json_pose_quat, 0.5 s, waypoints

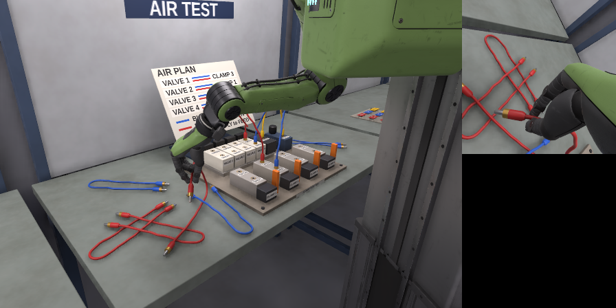R 287 -316 996, -13 -14 -98, 94 -32 -8, 0, tips 20 38 125, 21 56 126, 6 33 91, -12 44 113. Base. Camera 303 397 1361, -15 -91 -39, -99 16 0
{"arm": {"position": [0.287, -0.316, 0.996], "rotation": [0.018, 0.808, 0.582, -0.091], "gripper": 0.000, "thumb": [0.020, 0.038, 0.125], "index": [0.021, 0.056, 0.126], "middle": [0.006, 0.033, 0.091], "ring": [-0.012, 0.044, 0.113]}, "base": [0.000, 0.000, 0.000]}

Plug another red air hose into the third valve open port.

{"arm": {"position": [0.303, -0.395, 1.082], "rotation": [0.125, 0.763, 0.584, -0.246], "thumb": [0.020, 0.041, 0.124], "index": [0.021, 0.054, 0.125], "ring": [-0.011, 0.043, 0.113]}}
